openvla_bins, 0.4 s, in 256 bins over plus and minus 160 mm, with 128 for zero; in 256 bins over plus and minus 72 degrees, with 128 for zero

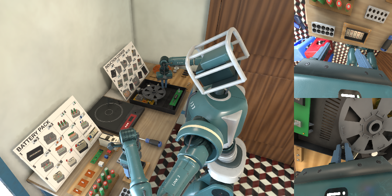R 128 -90 1669, 4 77 63, -98 16 -13, 13. L -65 312 1019, 4 77 64, 40 -60 69, 80. Base. Camera 1856, -4 -77 -64

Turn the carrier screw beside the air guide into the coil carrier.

128 128 128 124 63 75 30 128 128 128 128 128 128 185 128 128 128
